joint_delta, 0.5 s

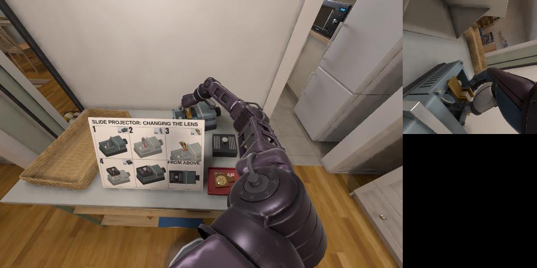R joints 47 58 -32 52 99 -60 -94, 571 -467 127, 41 -20 -89, 53 85 5, 22, tips 12 20 105, 20 55 106, 6 56 105, -9 36 47, -18 35 43. Torso joints 670. Base. Head -48 47. Camera 103 -61 610, 45 -50 -74, -74 -67 0

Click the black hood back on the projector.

R507523501539494484538531t501485500i500517500m500517500r500499504l500499504 B500500500
